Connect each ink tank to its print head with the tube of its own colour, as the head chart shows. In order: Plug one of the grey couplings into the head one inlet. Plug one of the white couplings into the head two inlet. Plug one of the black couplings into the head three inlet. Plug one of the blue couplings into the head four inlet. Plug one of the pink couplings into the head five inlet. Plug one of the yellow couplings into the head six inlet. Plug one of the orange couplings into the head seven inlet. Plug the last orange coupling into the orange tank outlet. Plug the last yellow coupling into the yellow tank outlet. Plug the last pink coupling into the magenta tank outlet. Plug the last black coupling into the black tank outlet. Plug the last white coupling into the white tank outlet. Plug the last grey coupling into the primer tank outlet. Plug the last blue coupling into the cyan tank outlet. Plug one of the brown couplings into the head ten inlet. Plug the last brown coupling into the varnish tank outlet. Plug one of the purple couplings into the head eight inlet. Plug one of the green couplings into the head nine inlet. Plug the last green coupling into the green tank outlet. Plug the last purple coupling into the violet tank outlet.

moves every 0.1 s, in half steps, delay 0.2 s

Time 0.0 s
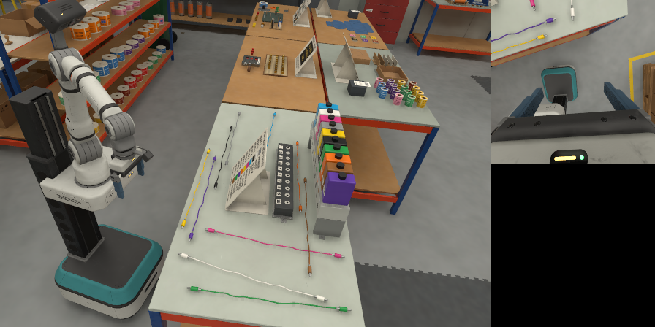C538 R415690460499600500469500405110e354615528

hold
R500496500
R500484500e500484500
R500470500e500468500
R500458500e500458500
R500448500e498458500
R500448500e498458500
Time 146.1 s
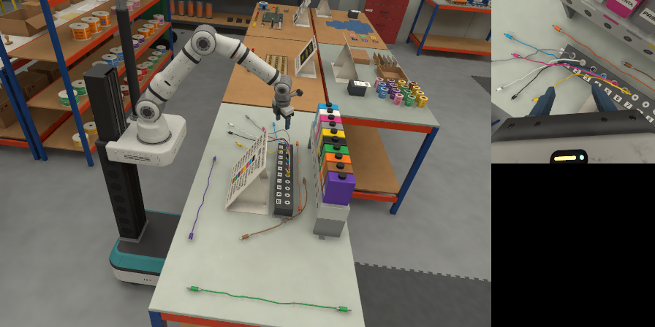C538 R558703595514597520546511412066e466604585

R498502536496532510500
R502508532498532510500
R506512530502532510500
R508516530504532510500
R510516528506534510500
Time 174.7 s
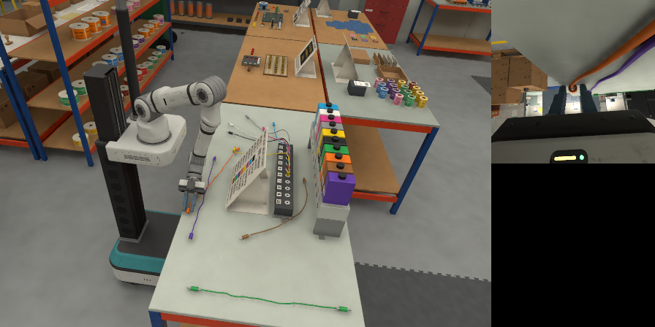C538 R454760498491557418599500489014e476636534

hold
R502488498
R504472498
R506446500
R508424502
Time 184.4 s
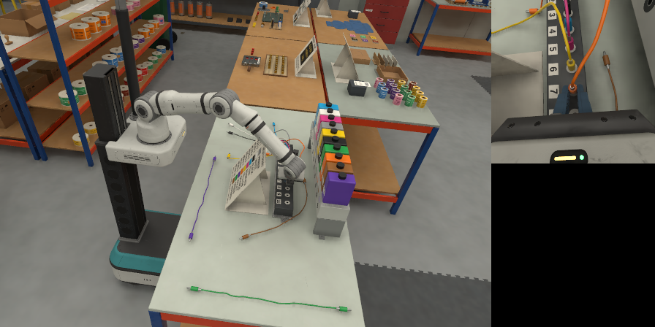C538 R566746540507582557599499489013e489652543

hold
R500496498
hold
hold
R500500500500500500500
hold
hold
hold
R500500500500500500514
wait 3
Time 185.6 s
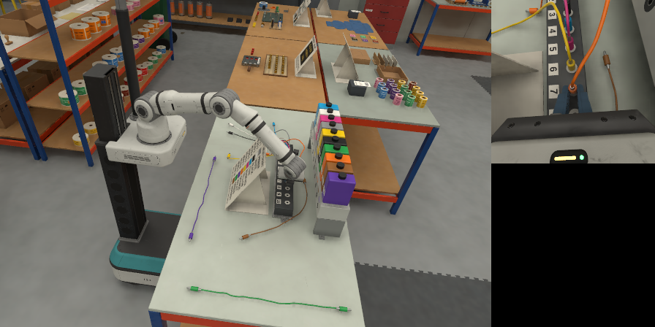C538 R566746540507582557599500489013e489652543

hold
hold
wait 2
R498488498
R500474494
R500454490
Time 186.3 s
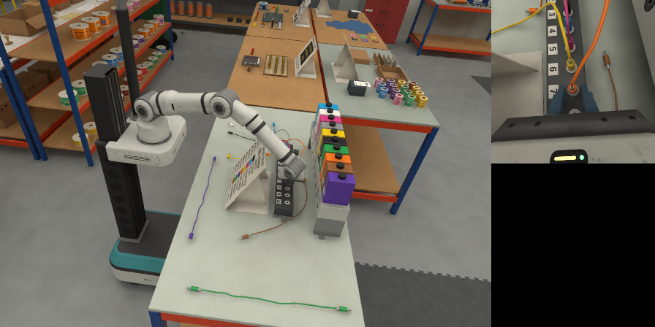C538 R566746540507582557599500489027e490652543

R498438488
R498422490
R496414496
R496410502
R496410504500500500500
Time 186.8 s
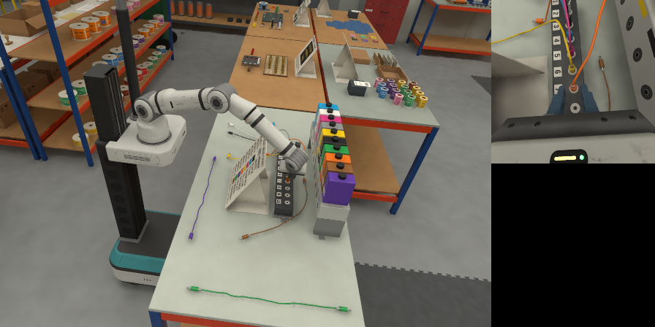C538 R565733538507582557599500488027e487645543

R498410506
R498412508498500500500
R496418516496496500500
R492426526492492498500
R490442538486488498500
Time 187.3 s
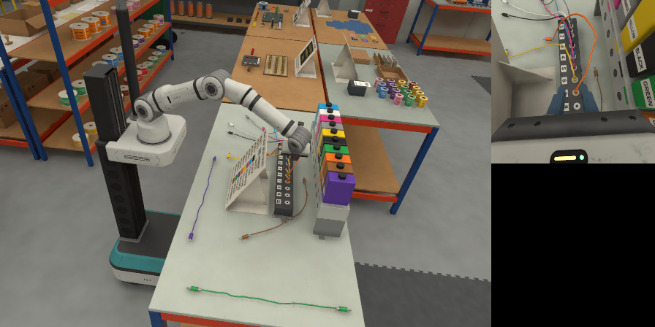C538 R565707539507583556599499488027e480631547

R486456550480486498500
R484468558476482498500
R482472560472480496500
R482474562472480496500
R480472564472480498500
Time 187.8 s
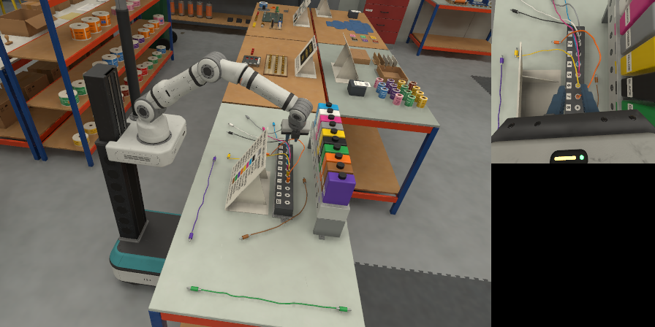C538 R561694552502591541600497502027e475617561

R482472562472478498500
R484472560472478496500
R482474558474480496500
R482478558476478496500
R480490556480476496500
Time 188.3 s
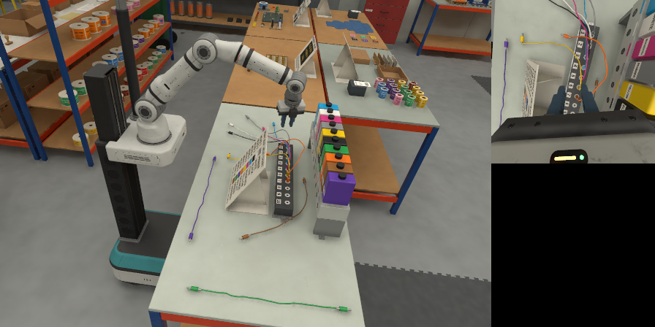C538 R557686568499599516597497523027e467606576

R480502552484472496500
R478512546490468496500
R478520542494468496500
R478524542496468496500
R478526542496466498500
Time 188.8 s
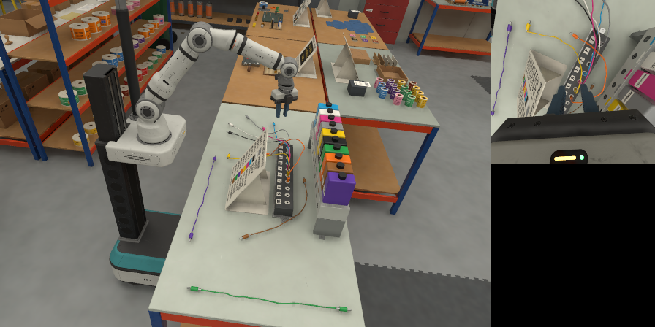C538 R552686583501600501588498547027e461601585

R478526542496466496500
R478526540496466496500
R476526540496466496500
R478526540496466496500
R478526540496466496500
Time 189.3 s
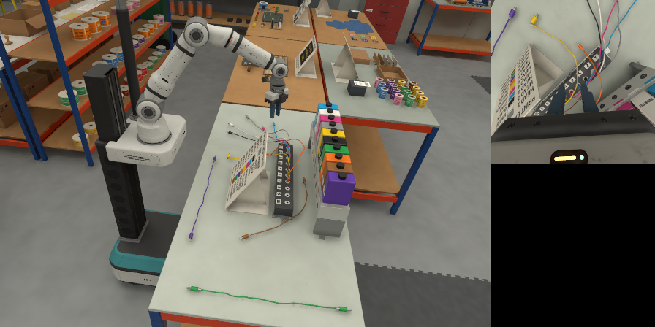C538 R546693594505600498569498572027e457599590

R478528540498466496500
R478534538498468498500
R482542532498470498500
R488556526498474498500
R492570518498480498500
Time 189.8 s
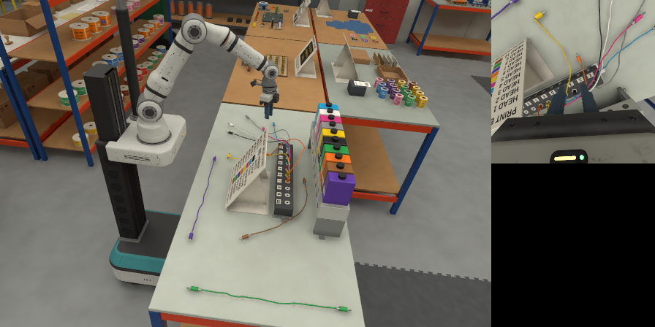C538 R541702605509600497543499590027e456598594

R496582512500482498500
R500586508500484500500
R502588502500488500500
R504588500500488500500
R510586500500490500500
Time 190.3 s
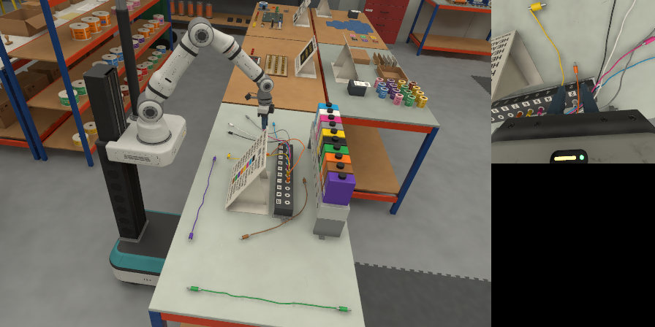C538 R540723608510599497526500597027e465605597

R516584500500494500500
R522578498
R524566498
R518546498
R512526500
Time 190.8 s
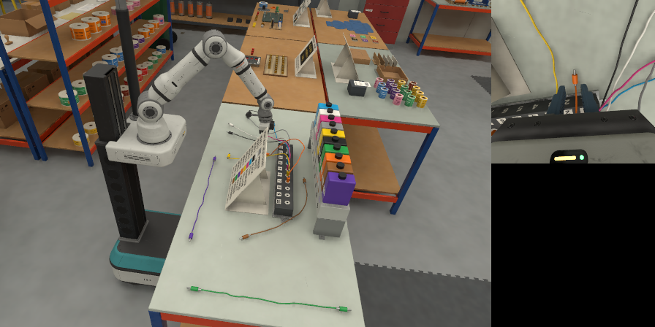C538 R544745608510599498520500598027e479618599

R504510500
hold
hold
R500500500
hold
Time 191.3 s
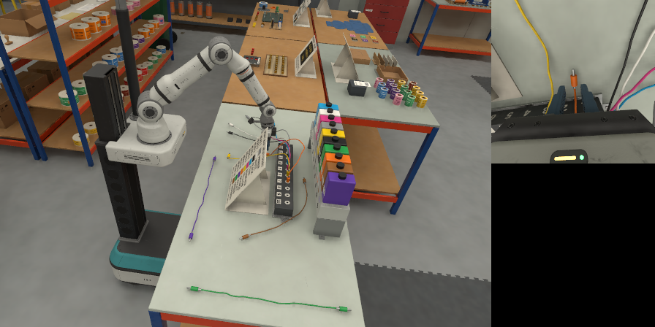C538 R546750608510599498520500598027e481620599

R500504500
R500508500
R502518502
R502526502502502498500
R502528502
R500526502
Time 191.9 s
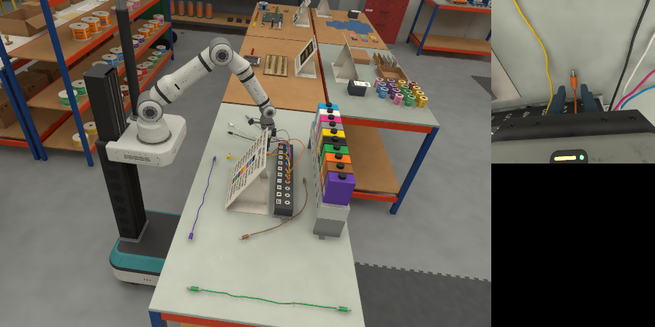C538 R546754608510599498520500598027e483623599

R500528502
R500528500
R500520500
R500512500
R500504500
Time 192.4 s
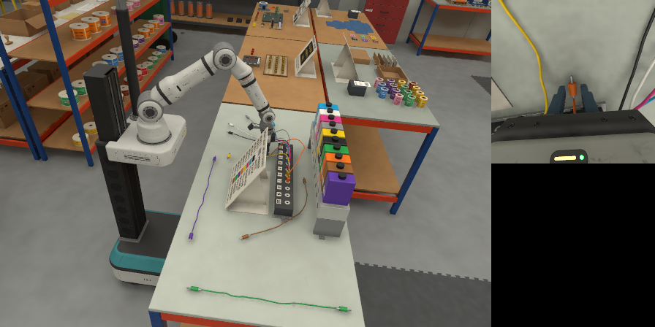C538 R546761609511599499521499598027e486627600

hold
hold
R500500500500500500473
hold
hold
hold
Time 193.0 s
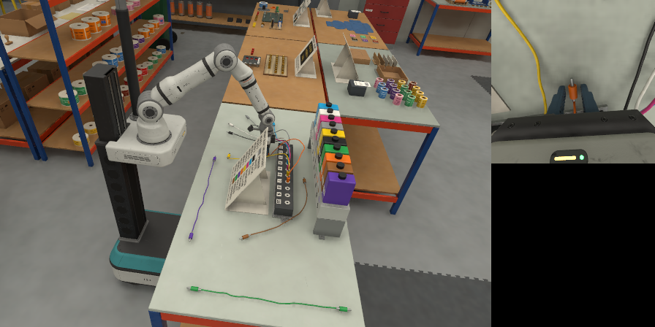C538 R546762609511599499521499598027e487628600

hold
hold
hold
hold
R488494504500504500500
R476490510500508500500
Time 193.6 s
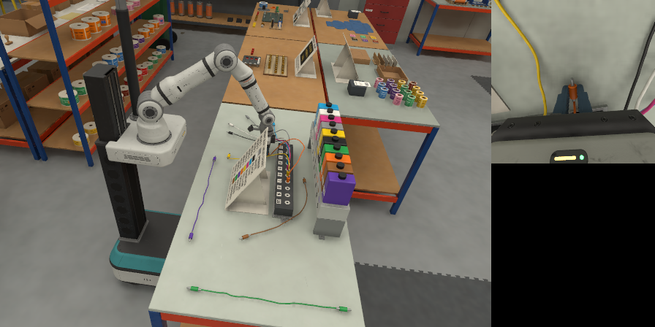C538 R546762609511599499521499598014e487628600

R462490518500514500500
R452494524500518500500
R448496526500518500500
R448498526500518500500
R446502524500518502500
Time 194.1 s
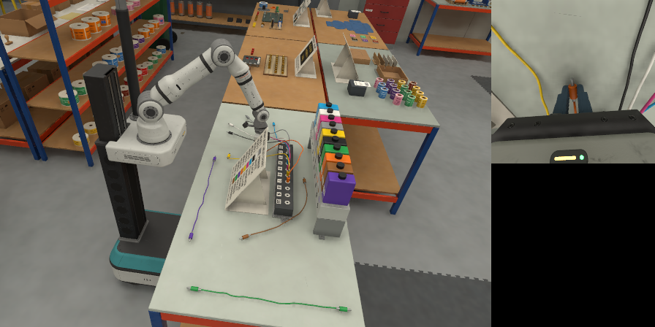C538 R536760614511599497534499594014e482623604

R448506524500518502500
R458508520500516500500
R472508514500510500500
R486504506
hold
